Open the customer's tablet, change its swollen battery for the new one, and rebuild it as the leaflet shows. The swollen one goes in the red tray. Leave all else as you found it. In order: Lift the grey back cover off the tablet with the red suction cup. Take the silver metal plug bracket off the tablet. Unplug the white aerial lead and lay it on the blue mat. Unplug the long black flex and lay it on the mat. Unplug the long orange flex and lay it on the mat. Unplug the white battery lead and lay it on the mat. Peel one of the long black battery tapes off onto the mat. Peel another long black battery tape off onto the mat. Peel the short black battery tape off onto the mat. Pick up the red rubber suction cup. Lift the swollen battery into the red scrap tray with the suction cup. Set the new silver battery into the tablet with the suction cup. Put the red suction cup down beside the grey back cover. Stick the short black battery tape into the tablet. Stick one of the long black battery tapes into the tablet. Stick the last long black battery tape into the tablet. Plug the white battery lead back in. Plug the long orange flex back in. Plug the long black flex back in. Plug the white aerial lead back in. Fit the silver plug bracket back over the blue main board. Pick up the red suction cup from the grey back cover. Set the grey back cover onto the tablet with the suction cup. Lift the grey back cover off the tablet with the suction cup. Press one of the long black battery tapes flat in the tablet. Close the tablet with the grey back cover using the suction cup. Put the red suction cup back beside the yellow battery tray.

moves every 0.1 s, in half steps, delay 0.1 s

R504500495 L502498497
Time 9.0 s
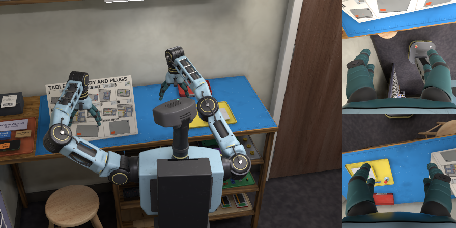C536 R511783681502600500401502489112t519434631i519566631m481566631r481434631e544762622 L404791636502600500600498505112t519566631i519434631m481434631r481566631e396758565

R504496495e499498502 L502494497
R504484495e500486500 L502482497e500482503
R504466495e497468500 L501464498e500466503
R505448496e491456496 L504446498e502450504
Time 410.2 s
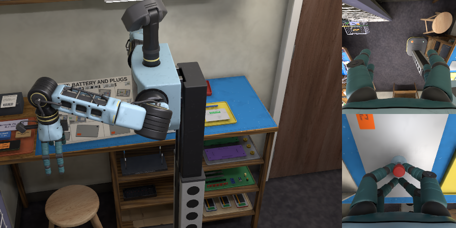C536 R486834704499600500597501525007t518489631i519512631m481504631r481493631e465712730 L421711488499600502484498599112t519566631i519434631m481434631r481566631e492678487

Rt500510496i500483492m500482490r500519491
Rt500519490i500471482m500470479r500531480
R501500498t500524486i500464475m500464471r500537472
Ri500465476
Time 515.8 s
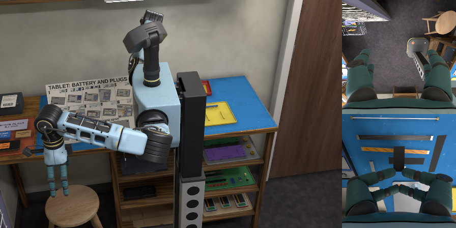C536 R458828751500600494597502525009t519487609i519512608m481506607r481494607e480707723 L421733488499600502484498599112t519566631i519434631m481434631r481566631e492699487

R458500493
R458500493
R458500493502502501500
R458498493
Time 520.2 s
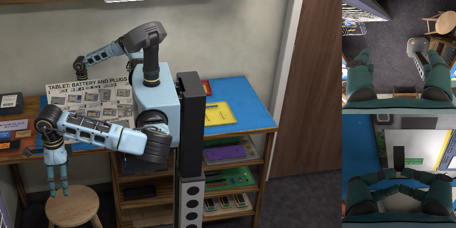C536 R381828736499600494597502522009t519488609i519513610m481506607r481494607e453744727 L421733488499600502484498599112t519566631i519434631m481434631r481566631e492700487

R466498489
R470500492
R475500493500502500500
hold
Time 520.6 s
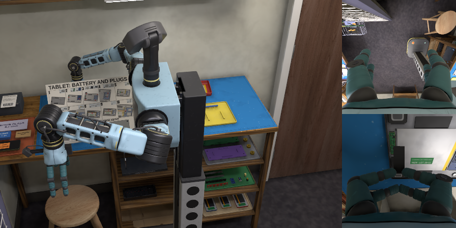C536 R374828735499600494597502522009t519488609i519513609m481506607r481494607e450752725 L421733488499600502484498599112t519566631i519434631m481434631r481566631e492700487

hold
hold
hold
hold
hold
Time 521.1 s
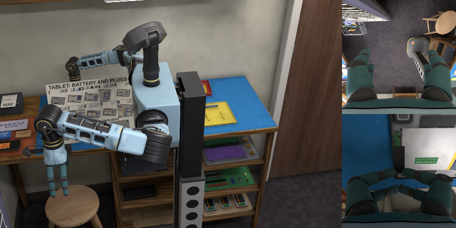C536 R373829734499600494598502522009t519488609i519513609m481506607r481494607e449753724 L421733488499600502484498599112t519566631i519434631m481434631r481566631e492700487

hold
R504498498
hold
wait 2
R504502498
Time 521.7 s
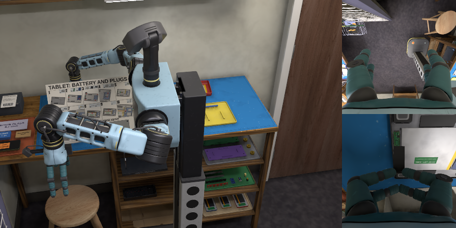C536 R374828734499600494598502522009t519488609i519513609m481506607r481494607e449753724 L421733488499600502484498599112t519566631i519434631m481434631r481566631e492700487

R505506494
R505512491
R504516488
R505518486497500500500
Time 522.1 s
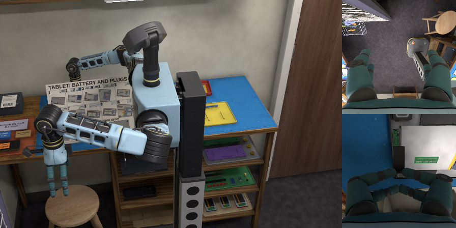C536 R374830733499600494598502522009t519488609i519513609m481506607r481494607e449753724 L421733488499600502484498599112t519566631i519434631m481434631r481566631e492700487

R505518486
R505516486
R507516488
R505518486
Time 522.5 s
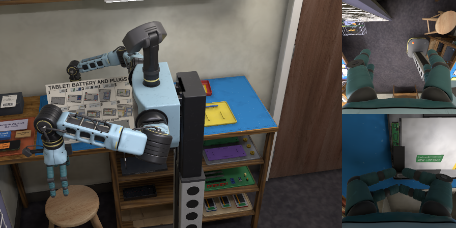C536 R375833731499600493598502522009t519488609i519513609m481506607r481494607e449754724 L421733488499600502484498599112t519566631i519434631m481434631r481566631e492700487

R504518488498500499500
R504520488
R506518489
R505518491
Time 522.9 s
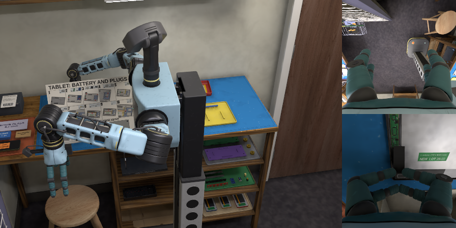C536 R375837729500600492598502522009t519488609i519513609m481506607r481494607e449756723 L421733488499600502484498599112t519566631i519434631m481434631r481566631e492700487

R505516491
R503514492
R503512492
hold
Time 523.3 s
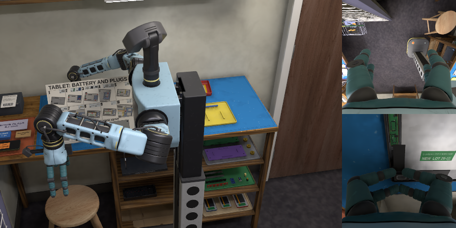C536 R375839728500600492598502522009t519488609i519513609m481506607r481494607e449758723 L421733488499600502484498599112t519566631i519434631m481434631r481566631e492700487

hold
hold
hold
R501498498
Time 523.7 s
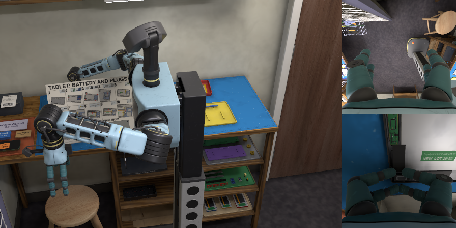C536 R375840728500600492598502522009t519488609i519513609m481506607r481494607e449758723 L421733488499600502484498599112t519566631i519434631m481434631r481566631e492700487

R500498497
hold
R499498494
R498500493
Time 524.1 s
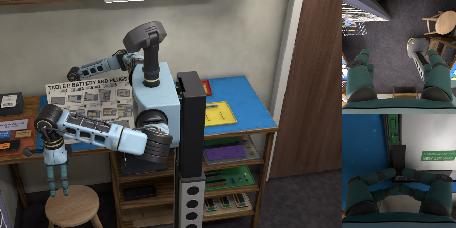C536 R375840728500600492598502521009t519488609i519513609m481506607r481494607e449758723 L421733488499600502484498599112t519566631i519434631m481434631r481566631e492700487

hold
hold
hold
hold
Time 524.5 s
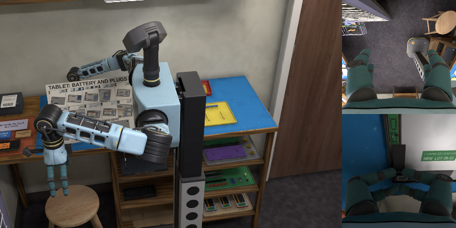C536 R375840727500600492598501521009t519488609i519513609m481506607r481494607e449759722 L421733488499600502484498599112t519566631i519434631m481434631r481566631e492700487

hold
R501500496
hold
R500502497
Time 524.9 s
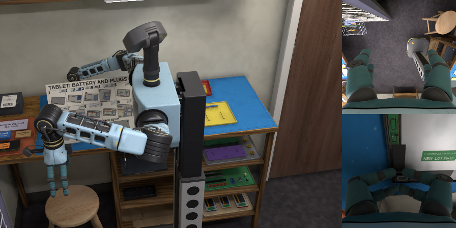C536 R375840727500600492598502521009t519488609i519513609m481506607r481494607e449759722 L421733488499600502484498599112t519566631i519434631m481434631r481566631e492700487

R501502498
R501504498
hold
R501504498
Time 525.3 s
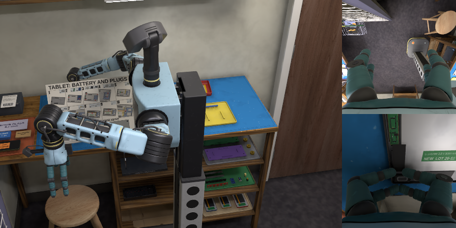C536 R375841727500600492598502521009t519488609i519513609m481506607r481494607e448759722 L421733488499600502484498599112t519566631i519434631m481434631r481566631e492700487

R501498498
hold
hold
hold
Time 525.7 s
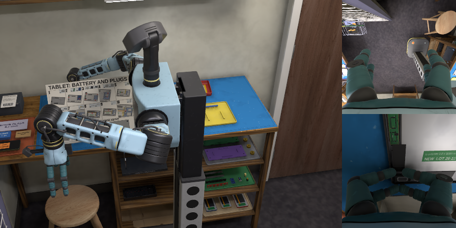C536 R375841727500600492598502521009t519488609i519513609m481506607r481494607e448759722 L421733488500600502484498599112t519566631i519434631m481434631r481566631e492700487

hold
hold
hold
hold
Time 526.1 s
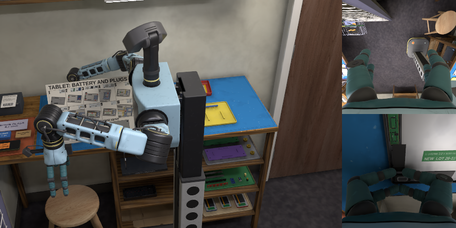C536 R375841727500600492598502521009t519488609i519513609m481506607r481494607e448759722 L421733488499600502484498599112t519566631i519434631m481434631r481566631e492700487

R502496501
R503494500
R503492500
R503492500
R503492500
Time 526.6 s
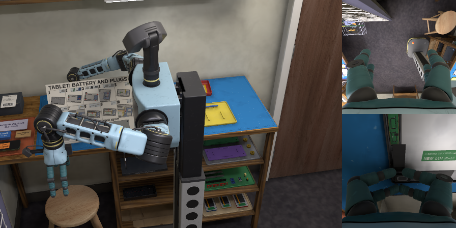C536 R375840727500600492598502521009t519488609i519513609m481506607r481494607e449758722 L421733488500600502484498599112t519566631i519434631m481434631r481566631e492700487

R502492501
R502492501
R502492501
R502492501
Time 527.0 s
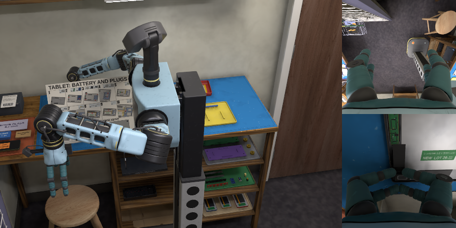C536 R375839727500600492598502522009t519488609i519513609m481506607r481494607e449758723 L421733488499600502484498599112t519566631i519434631m481434631r481566631e492700487

R502492501
R503492502
R503492502
hold
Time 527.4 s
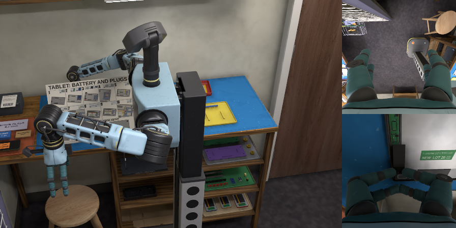C536 R375838727500600492598502522009t519488609i519513609m481506607r481494607e449757723 L421733488499600502484498599112t519566631i519434631m481434631r481566631e492700487

R502496501
hold
hold
hold
hold
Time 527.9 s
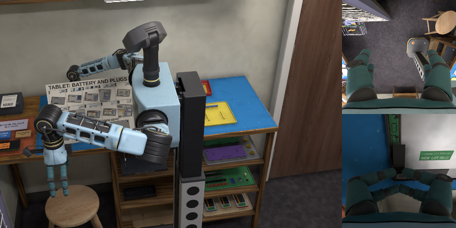C536 R375838728500600492598502522009t519488609i519513609m481506607r481494607e449757723 L421733488499600502484498599112t519566631i519434631m481434631r481566631e492700487

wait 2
R502498497
R501498496
R501500496
R501500496
R502500494
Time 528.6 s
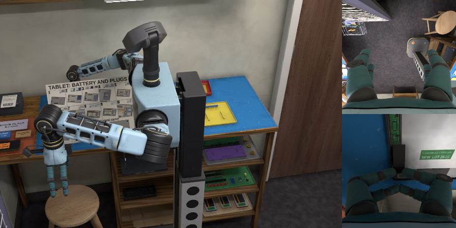C536 R375838727500600492598502522009t519488609i519513609m481506607r481494607e449757723 L421733488499600502484498599112t519566631i519434631m481434631r481566631e492700487

R500500493
hold
hold
hold
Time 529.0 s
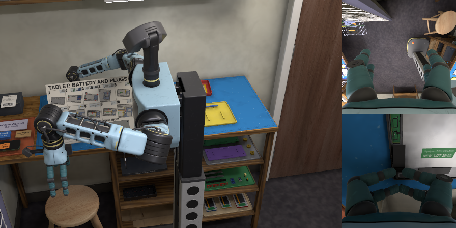C536 R374838726500600492598502522009t519488609i519513609m481506607r481494607e449758723 L421733488499600502484498599112t519566631i519434631m481434631r481566631e492700487

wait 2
R503500500
R503504500
hold
R503504500
R501504498
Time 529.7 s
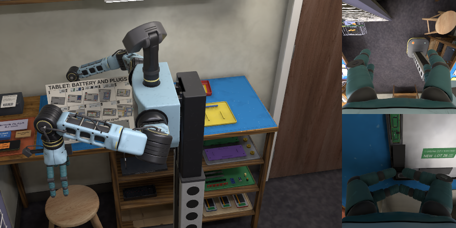C536 R374839726500600492598502522009t519488609i519513609m481506607r481494607e449758723 L421733488499600502484498599112t519566631i519434631m481434631r481566631e492700487

R502504497
R502504497
R503504500
R503504500
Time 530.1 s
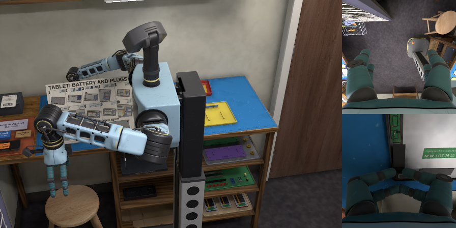C536 R374840726500600492598502522009t519488609i519513609m481506607r481494607e448758722 L421733488499600502484498599112t519566631i519434631m481434631r481566631e492700487

R503504500
R501504498
R503504500
R501504498
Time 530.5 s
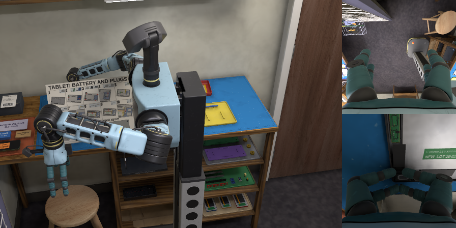C536 R374841726500600492598502522009t519488609i519513609m481506607r481494607e448759722 L421733488499600502484498599112t519566631i519434631m481434631r481566631e492700487

hold
R501502498
R503502500
R503502500
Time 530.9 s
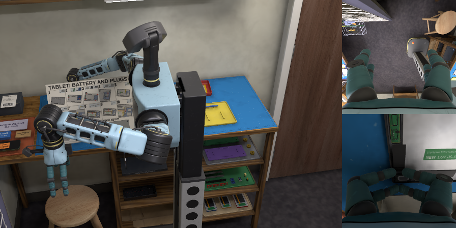C536 R374841726500600492598502521009t519488609i519513609m481506607r481494607e448759722 L421733488499600502484498599112t519566631i519434631m481434631r481566631e492700487

R503502500
R501504498
hold
R503498500
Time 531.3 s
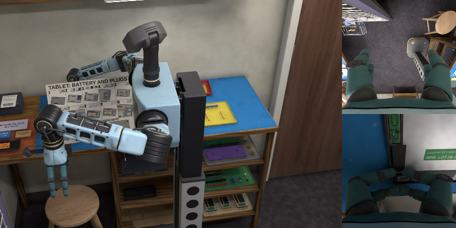C536 R375841726500600493598502522009t519488609i519513609m481506607r481494607e448760722 L421733487499600502484498599112t519566631i519434631m481434631r481566631e492700487

hold
hold
Rt500504498i500495498m500493496r500507496
R503498500i500498501
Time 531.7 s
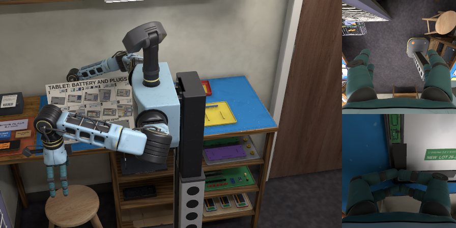C536 R374842726500600492598502522000t519492606i519505603m481506607r481494607e448759722 L421733488500600502484498599112t519566631i519434631m481434631r481566631e492700487

Ri500498501
Rt500503499m500493495r500508495
Rt500502499i500500501m500495496r500505496
R503498500t500497500i500505502m500502499r500498499
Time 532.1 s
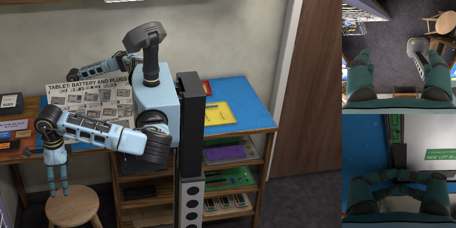C536 R374841726500600492598502522000t519492607i519505605m481506608r481495608e448760722 L421733488499600502484498599112t519566631i519434631m481434631r481566631e492700487

Rt500493502i500510504m500509501r500491501
Rt500492502i500511504m500510501r500490501
Rt500493502
Rt500497501i500504501
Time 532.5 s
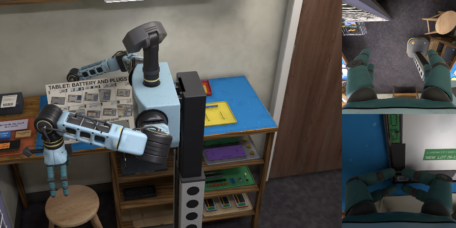C536 R375841726500600492598502522015t519484609i519515609m481515609r481485609e448759722 L421733488499600502484498599112t519566631i519434631m481434631r481566631e492700487

R501496498
R500494500
R500490500
R500488500
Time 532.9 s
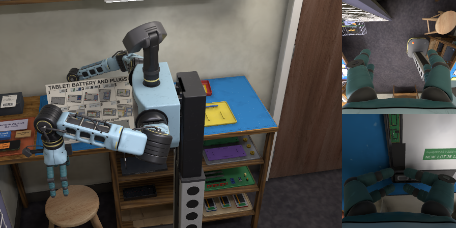C536 R374840726500600492598502522016t519483610i519516609m481516609r481484609e448759722 L421733488500600502484498599112t519566631i519434631m481434631r481566631e492700487

R503490500
hold
hold
Rt500501500
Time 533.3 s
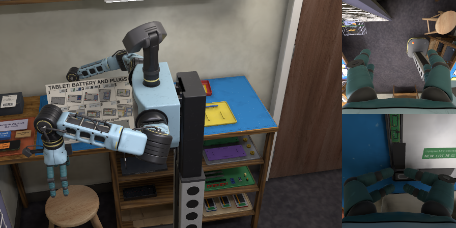C536 R374840726500600492598502522015t519484610i519516609m481516609r481484609e448758722 L421733488499600502484498599112t519566631i519434631m481434631r481566631e492700487

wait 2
R500498510t500505500i500495500m500495500r500505500
R500500520t500505500
R498502529t500505500i500495500m500495500r500505500
R498504532t500506500i500495500m500495500r500505500
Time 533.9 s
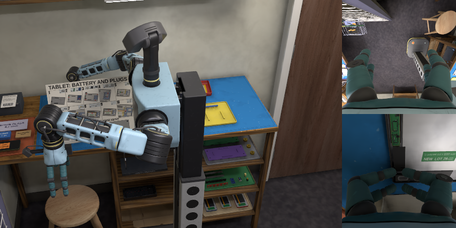C536 R374840729500600492598502522005t519490610i519511609m481511609r481489609e448759722 L421733488499600502484498599112t519566631i519434631m481434631r481566631e492700487

R497502530502500501500t500505500i500495500m500495500r500505500
R497500530t500505499i500495500m500495500r500505500
R500500520i500495500m500495500r500505500
Rt500502498i500497498m500498498r500502498
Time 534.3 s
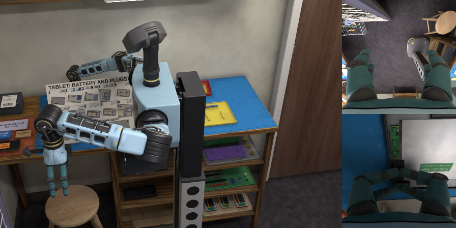C536 R373840733500600492598502522000t519494609i519507610m481507609r481493610e446760721 L421733488499600502484498599112t519566631i519434631m481434631r481566631e492700487

Rt500503498i500496497m500497497r500503497
Rr500503497
Rm500497498
hold
R502500501
R502502501
hold
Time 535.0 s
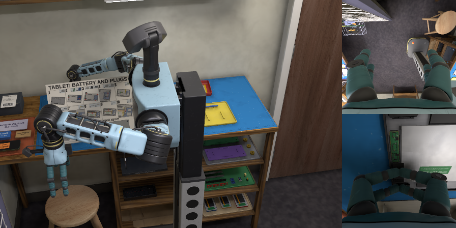C536 R373841734500600493598502521000t519495609i519507609m481506608r481494609e446760721 L421733488499600502484498599112t519566631i519434631m481434631r481566631e492700487

R501502498
R501502498
R501504498
hold
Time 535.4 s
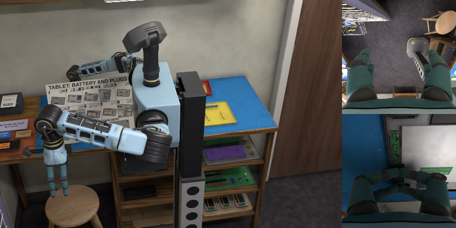C536 R373841734500600493598502521000t519495609i519507609m481506608r481494609e446761720 L421733488499600502484498599112t519566631i519434631m481434631r481566631e492700487

R503504500
R503504500
R503504500
R503498500
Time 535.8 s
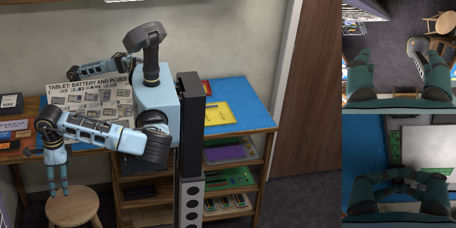C536 R373842734500600493598502521000t519495609i519506609m481506608r481494609e446761720 L421733487499600502484498599112t519566631i519434631m481434631r481566631e492700487

hold
hold
hold
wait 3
R501500498
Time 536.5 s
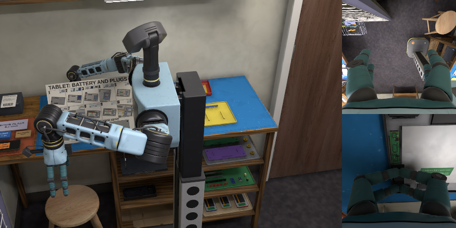C536 R373842734500600493598502521000t519495609i519507609m481506608r481494609e446761720 L421733488499600502484498599112t519566631i519434631m481434631r481566631e492700487

R501502498
R501504498
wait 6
R503498500
hold
R503496500
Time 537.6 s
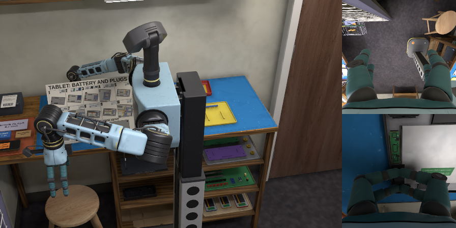C536 R373842734500600493598502521000t519495609i519507609m481506608r481494609e446761720 L421733488499600502484498599112t519566631i519434631m481434631r481566631e492700487

R501494498
hold
hold
hold
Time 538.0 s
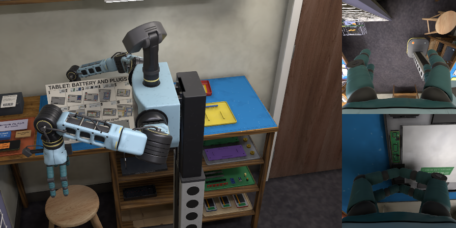C536 R373841734500600493598502522000t519495609i519507609m481506608r481494609e446761720 L421733488499600502484498599112t519566631i519434631m481434631r481566631e492700487

R503498500
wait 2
R505496491
R505494484
R508494476500498500500
R508494476
